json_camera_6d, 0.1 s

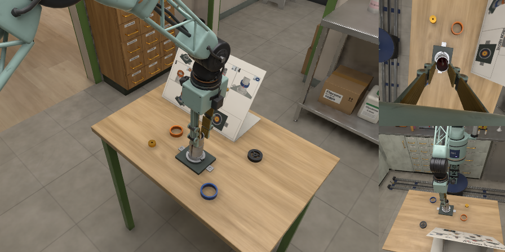R 37 34 1058, -4 68 73, 68 -52 52, 43. Camera 897, 0 -72 -69
{"arm": {"position": [0.037, 0.034, 1.058], "rotation": [-0.735, -0.516, 0.441, 0.677, -0.516, 0.524], "gripper": 0.043}}

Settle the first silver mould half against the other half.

{"arm": {"position": [0.037, 0.035, 1.058], "rotation": [-0.734, -0.516, 0.441, 0.677, -0.516, 0.524], "gripper": 0.074}}
